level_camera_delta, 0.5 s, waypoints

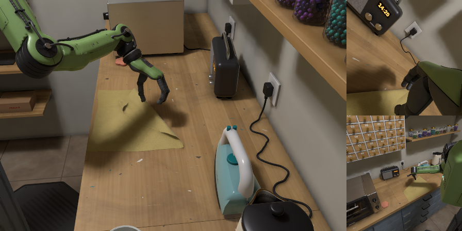R -72 600 908, -3 95 -31, 98 -4 -20, 44, tips 15 17 124, 21 76 125, 4 76 125, -13 77 122. Camera 692, 0 59 80, 100 0 0

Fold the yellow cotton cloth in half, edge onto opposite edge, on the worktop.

R573538384486558506499t500500500i500500500m500500500r500500500
